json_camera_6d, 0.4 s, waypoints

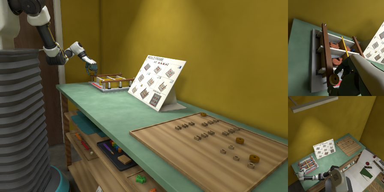R -415 -180 1503, -5 96 27, 100 5 2, 21, tips 16 22 124, 15 72 126, 7 44 72, -10 41 63, -22 39 56. Base. Camera 1126, 5 -96 -27
{"arm": {"position": [-0.415, -0.180, 1.503], "rotation": [-0.005, -0.273, 0.962, 0.999, 0.047, 0.018], "gripper": 0.021, "thumb": [0.016, 0.022, 0.124], "index": [0.015, 0.072, 0.126], "middle": [0.007, 0.044, 0.072], "ring": [-0.010, 0.041, 0.063], "little": [-0.022, 0.039, 0.056]}, "base": [0.000, 0.000, 0.000]}

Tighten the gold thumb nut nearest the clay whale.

{"arm": {"position": [-0.415, -0.180, 1.503], "rotation": [-0.779, -0.204, 0.593, 0.625, -0.181, 0.759], "gripper": 0.020, "thumb": [0.015, 0.022, 0.124], "index": [0.015, 0.072, 0.126], "middle": [0.007, 0.044, 0.073], "ring": [-0.010, 0.040, 0.066], "little": [-0.021, 0.039, 0.059]}, "base": [0.000, 0.000, 0.000]}
